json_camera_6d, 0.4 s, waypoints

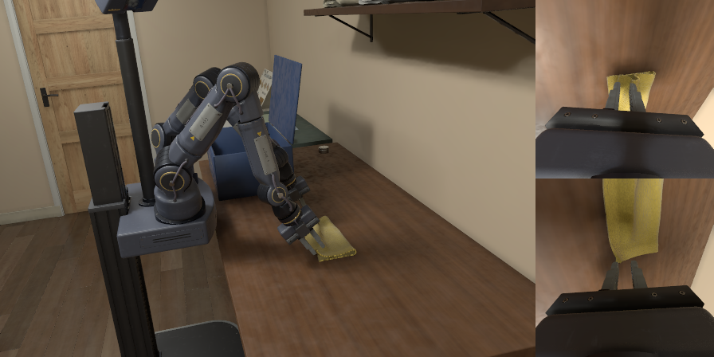R 143 201 1392, 58 72 38, 78 -62 -2, 22. L 121 120 1618, 44 81 38, 87 -49 4, 16. Base. Camera 711, -8 -94 -33
{"right": {"position": [0.143, 0.201, 1.392], "rotation": [-0.218, -0.310, 0.925, 0.784, -0.620, -0.023], "gripper": 0.022}, "left": {"position": [0.121, 0.120, 1.618], "rotation": [-0.222, -0.310, 0.924, 0.870, -0.492, 0.044], "gripper": 0.016}, "base": [0.000, 0.000, 0.000]}

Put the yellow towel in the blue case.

{"right": {"position": [0.135, 0.168, 1.384], "rotation": [-0.078, -0.379, 0.922, 0.862, -0.490, -0.128], "gripper": 0.044}, "left": {"position": [0.088, 0.050, 1.615], "rotation": [-0.136, -0.335, 0.932, 0.927, -0.376, 0.000], "gripper": 0.038}, "base": [0.000, 0.000, 0.000]}
